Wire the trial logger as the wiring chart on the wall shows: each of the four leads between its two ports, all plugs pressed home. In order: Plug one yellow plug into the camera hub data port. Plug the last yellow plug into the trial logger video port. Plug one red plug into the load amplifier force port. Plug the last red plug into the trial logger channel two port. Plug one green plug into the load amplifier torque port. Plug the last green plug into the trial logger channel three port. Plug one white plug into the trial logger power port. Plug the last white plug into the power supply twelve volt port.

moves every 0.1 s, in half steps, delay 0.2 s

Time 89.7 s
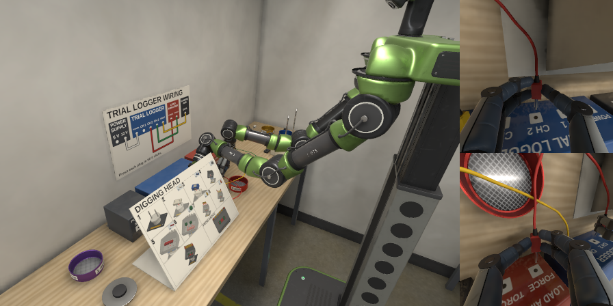C528 R496675525473588461461453421010t500485644i512512646m488512646e590626519 L469675481495598480443481420010t500514645i512487645m488488646e550623451

R490498510508498498500 L493502507497502517500
R486496511508498498500 L490502510498502519500
R486496511508498498500 L487502509498502519500
R486496511 L487500509499500515500
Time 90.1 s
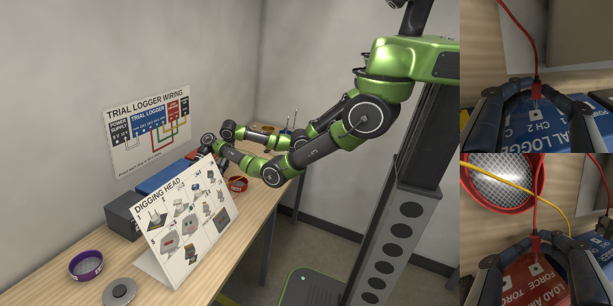C528 R495675526474589464461456419010t500485644i512512646m488512646e588624519 L468675482487597479444476420010t500514645i512487645m488488646e551624452

R488498511 L487500509
R485498509 L487500509
R487498509 L487498509
R487498509 L485498509
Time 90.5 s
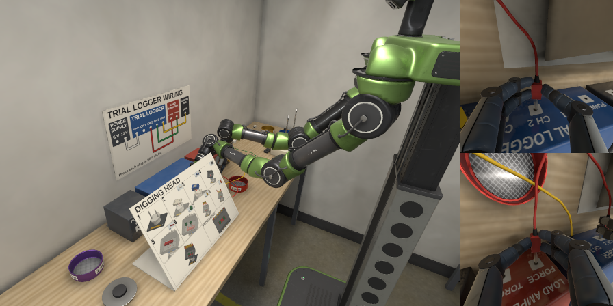C528 R492675528475590465461458418010t500485644i512512646m488512646e585622520 L465676483482596479446472421010t500514645i512487645m488488646e551623453

R487496509 L485496509
R491498506
R495498503
Lt500478490i500519491m500519491
